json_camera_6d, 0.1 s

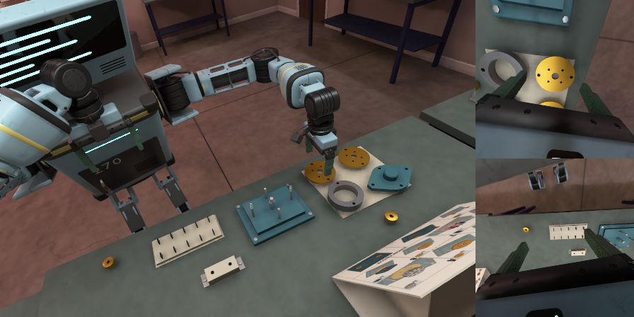R -305 -8 650, 16 73 67, 83 -46 30, 110. L 255 4 820, 16 73 67, -27 -62 74, 105. Base. Camera 676, -16 -73 -67
{"right": {"position": [-0.305, -0.008, 0.650], "rotation": [-0.529, -0.506, 0.682, 0.833, -0.464, 0.302], "gripper": 0.110}, "left": {"position": [0.255, 0.004, 0.820], "rotation": [-0.948, 0.301, -0.101, -0.274, -0.617, 0.738], "gripper": 0.105}, "base": [0.000, 0.000, 0.000]}

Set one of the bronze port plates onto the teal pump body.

{"right": {"position": [-0.305, -0.008, 0.650], "rotation": [-0.529, -0.506, 0.681, 0.833, -0.464, 0.302], "gripper": 0.110}, "left": {"position": [0.265, 0.011, 0.832], "rotation": [-0.911, 0.369, -0.184, -0.380, -0.578, 0.722], "gripper": 0.105}, "base": [0.000, 0.000, 0.000]}
